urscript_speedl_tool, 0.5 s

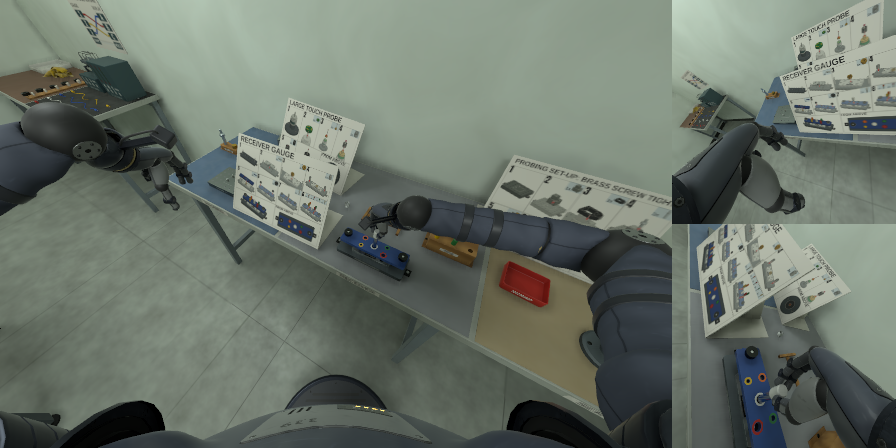R 126 537 421, 0 100 2, -25 -2 97, 11, tips 15 32 124, 24 58 125, 6 59 125, -10 43 56, -22 42 51. L -360 346 391, 0 100 0, 17 0 -99, 73, tips 15 -3 125, 24 -91 126, 6 -91 126, -10 -40 66, -21 -39 59. Base. Head 0 50. Camera 679, 0 77 64, 100 0 0

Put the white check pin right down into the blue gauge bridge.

speedl(in_tool([0.000, -0.001, 0.014, 0.00, 0.00, 0.00]), a=5) # right
rq_move(255) # right
set_thumb([0.000, 0.000, 0.000]) # right
set_index([0.000, 0.000, 0.000]) # right
set_middle([0.000, 0.000, 0.000]) # right
set_ring([0.000, 0.000, 0.000]) # right
set_little([0.000, 0.000, 0.000]) # right
speedl(in_tool([0.000, 0.000, 0.000, 0.00, 0.00, 0.00]), a=5) # left
rq_move(60) # left
set_thumb([0.000, 0.000, 0.000]) # left
set_index([0.000, 0.000, 0.000]) # left
set_middle([0.000, 0.000, 0.000]) # left
set_ring([0.000, 0.000, 0.000]) # left
set_little([0.000, 0.000, 0.000]) # left
set_base([0.000, 0.000, 0.000])
set_head([0.00, 0.00])
